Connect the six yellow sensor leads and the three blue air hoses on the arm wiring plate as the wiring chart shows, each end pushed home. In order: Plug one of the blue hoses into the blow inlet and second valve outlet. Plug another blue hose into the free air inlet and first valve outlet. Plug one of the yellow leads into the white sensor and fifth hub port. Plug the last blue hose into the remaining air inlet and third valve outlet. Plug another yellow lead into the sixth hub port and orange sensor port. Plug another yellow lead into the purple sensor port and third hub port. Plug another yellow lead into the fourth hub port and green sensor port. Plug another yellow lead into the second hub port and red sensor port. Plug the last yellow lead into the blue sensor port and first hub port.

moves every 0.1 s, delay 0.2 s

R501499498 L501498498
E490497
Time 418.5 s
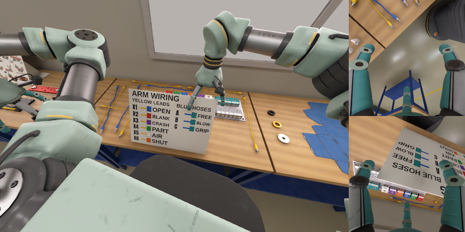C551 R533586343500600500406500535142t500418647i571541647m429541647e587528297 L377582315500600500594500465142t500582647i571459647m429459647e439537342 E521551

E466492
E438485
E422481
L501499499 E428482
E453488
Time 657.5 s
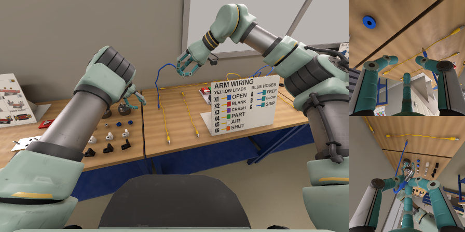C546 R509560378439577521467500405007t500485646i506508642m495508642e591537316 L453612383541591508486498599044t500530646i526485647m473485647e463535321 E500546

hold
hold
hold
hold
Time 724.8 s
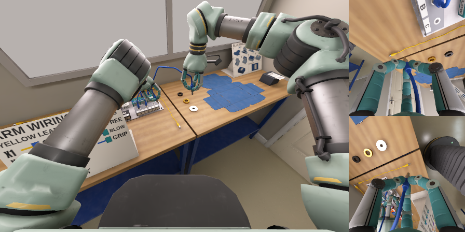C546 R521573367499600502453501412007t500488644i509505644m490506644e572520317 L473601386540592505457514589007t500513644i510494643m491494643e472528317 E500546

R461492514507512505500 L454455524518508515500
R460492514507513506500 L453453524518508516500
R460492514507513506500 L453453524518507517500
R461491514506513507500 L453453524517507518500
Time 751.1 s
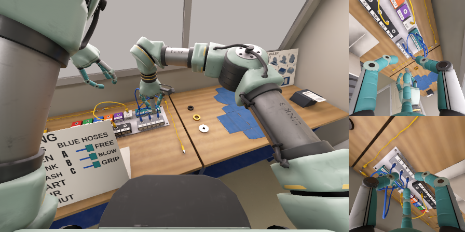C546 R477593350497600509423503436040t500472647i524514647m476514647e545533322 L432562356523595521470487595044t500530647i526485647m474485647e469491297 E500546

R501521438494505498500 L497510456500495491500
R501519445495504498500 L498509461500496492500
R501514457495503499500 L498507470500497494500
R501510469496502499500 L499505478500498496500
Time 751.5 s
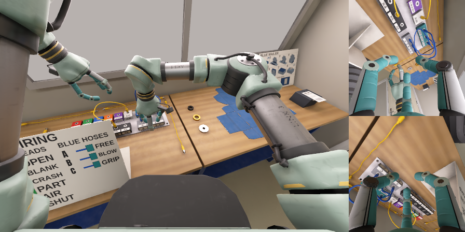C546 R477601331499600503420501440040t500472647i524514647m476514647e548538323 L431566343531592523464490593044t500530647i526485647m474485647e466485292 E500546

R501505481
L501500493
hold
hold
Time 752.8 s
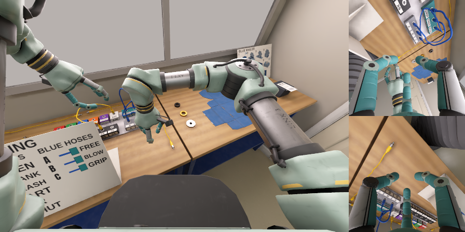C546 R478603322500600500419500442040t500472647i524514647m476514647e548540323 L431568337535591523462491592044t500530647i526485647m474485647e466483289 E500546

B476487446
B483490460
B491494478
hold
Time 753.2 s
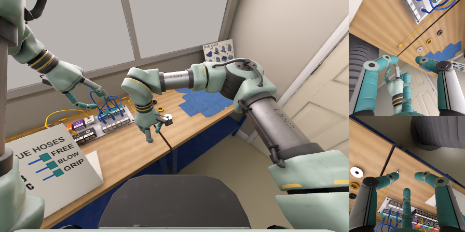C546 R477603324499600500419500442040t500472647i524514647m476514647e546541325 L430567338534591523462491592044t500530647i526485647m474485647e463484292 E500546

hold
hold
hold
hold
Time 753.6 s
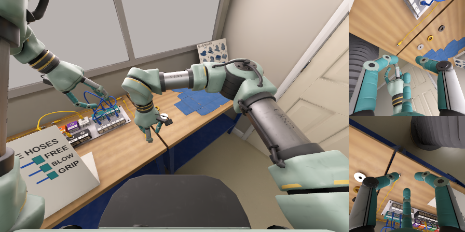C546 R477604323500600499419500442040t500472647i524514647m476514647e547541323 L431568338535591523462492592044t500530647i526485647m474485647e465484290 E500546

hold
hold
hold
hold
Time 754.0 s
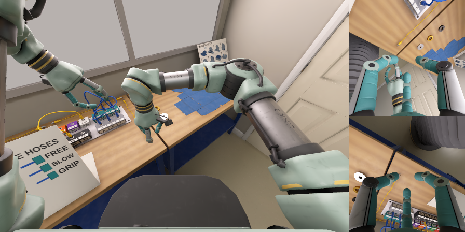C546 R477603323500600500419500442040t500472647i524514647m476514647e547540324 L431568338535591523462491592044t500530647i526485647m474485647e464483291 E500546

hold
hold
hold
R499503502
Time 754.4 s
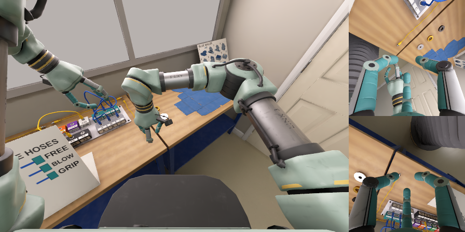C546 R477603323500600500419500442040t500472647i524514647m476514647e547540323 L431568338535591523462491592044t500530647i526485647m474485647e465483291 E500546

R496509506
R490518513
R485527519
R479537527 L500499499
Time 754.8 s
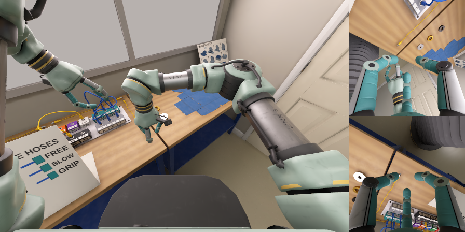C546 R476606325500600500419500442040t500472647i524514647m476514647e546542324 L431568338535591523462491592044t500530647i526485647m474485647e465483291 E500546

R476543531
R476544531
R478540529 L500498498500499500500
R483531523
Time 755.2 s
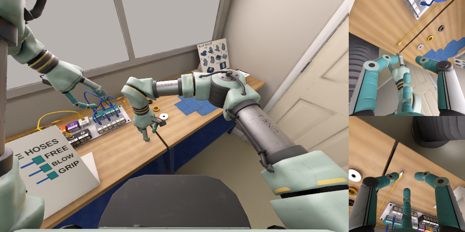C546 R469618334500600499419500442040t500472647i524514647m476514647e537550323 L430568338535591523462491592044t500530647i526485647m474485647e465483291 E500546

R488522516
R494512509
hold
hold
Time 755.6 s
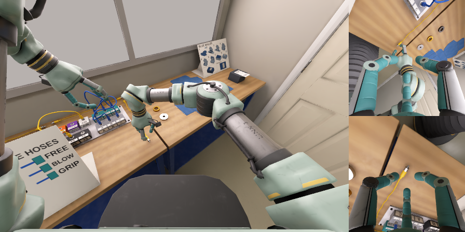C546 R464627340500600499419500442040t500472647i524514647m476514647e531556321 L430568338534591523461491592044t500530647i526485647m474485647e465483290 E500546

R501500499
hold
hold
R501502499501501500500
R501507499
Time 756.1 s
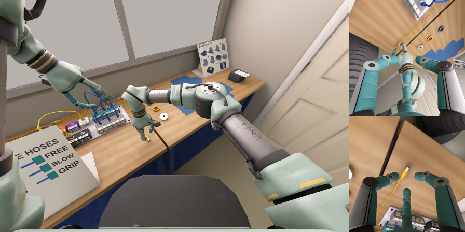C546 R464628341500600500419500442040t500472647i524514647m476514647e530557321 L430568338534591523461491592044t500530647i526485647m474485647e465483291 E500546

R501515498
R500521498
R500525498
R501527498t500505500i496498500m504498500
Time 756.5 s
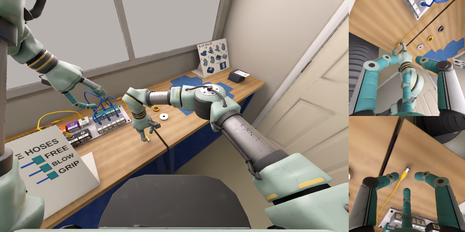C546 R463632341500600500418500443040t500472647i524514647m476514647e530559320 L430568338534591523461491592044t500530647i526485647m474485647e465483291 E500546

R501523499t500506500m504497500
R501518499t500506500i495498500m504497500
R501511499t500506500i495498500m505497500
R501507499t500506500i496497500m505498500
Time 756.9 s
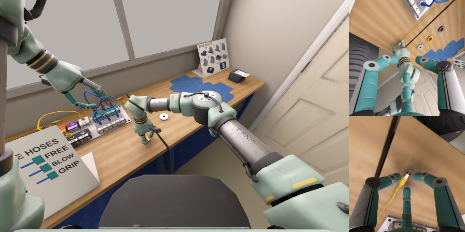C546 R463639340500600500418500443031t500477647i521512647m479512647e529565320 L430568338534591523461491592044t500530647i526485647m474485647e465483291 E500546

Rt500506500i496497500m505498500
Rt500506500i496497500m505497500
Rt500501500i495497500m505497500
R501503498t500505497i494496497m505496497
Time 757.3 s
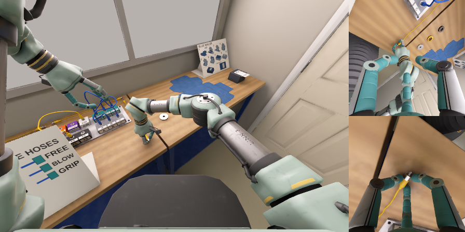C546 R463640341500600501418501443021t500483647i517510647m484510647e529565320 L430568338534591523461491592044t500530647i526485647m474485647e465483291 E500546

Rt500514492i484490490m516490490
Rt500523487i476486482m524485482
Rt500524487i477485482m523485482
Ri483486486m517486486
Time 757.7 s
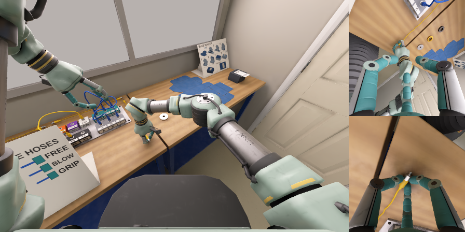C546 R463641341500600501418501443007t500484646i506507642m494507642e528565319 L430568338534591523461491592044t500530647i526485647m474485647e465483291 E500546

Rm517486486
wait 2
R500500497
R500496498
R499491499
R498481501
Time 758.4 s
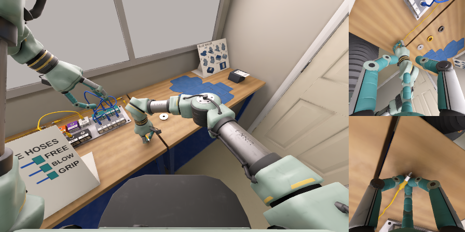C546 R463641341500600501418501443007t500485646i506508642m494508642e528565319 L430568338534591523461491592044t500530647i526485647m474485647e464483291 E500546

R498472503
R498467504
R498466504
R498471503
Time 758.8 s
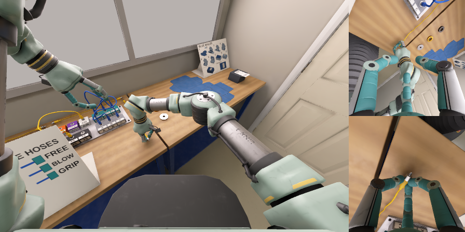C546 R463636341500600500418500443007t500485646i506508642m494508642e528561320 L430568338534591523461491592044t500530647i526485647m474485647e465483290 E500546

R499478502
R500486501
hold
R501496499
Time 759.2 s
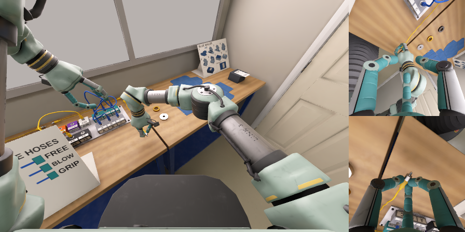C546 R462627343500600500418500442007t500485646i506508642m494508642e528556320 L430568338534591523461491592044t500530647i526485647m474485647e465483291 E500546

hold
hold
R502493499501498502500
R503486501501496504500
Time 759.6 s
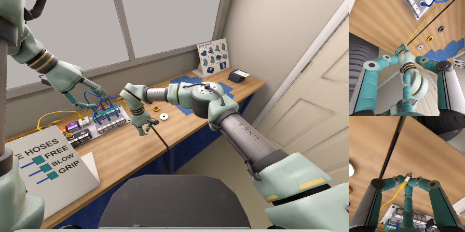C546 R462626343500600500418500443007t500485646i506508642m494508642e528556320 L430568338534591523461491592044t500530647i526485647m474485647e465483291 E500546

R506473504501492507500
R509462506502487510500
R511452507503483513500
R512446508503481515500
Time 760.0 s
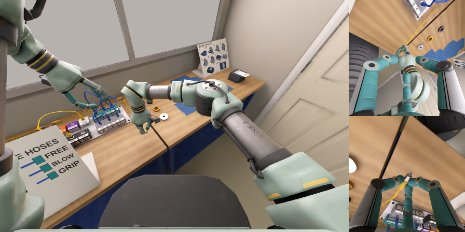C546 R463620344494600501422496437007t500485646i506508642m494508642e533553321 L430568338535591523461491592044t500530647i526485647m474485647e465483291 E500546

R513442508504480516500
R513441509505479516500
R513440509507479517500
R513440509508480517500
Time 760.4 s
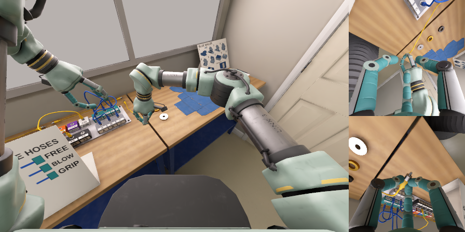C546 R465604347478597502439488422007t500485646i506508642m494508642e546546324 L430568338534591523461491592044t500530647i526485647m474485647e465483290 E500546

R513440509509480516500
R513440509509480516500
R512440509510481516500
R512440509511481516500
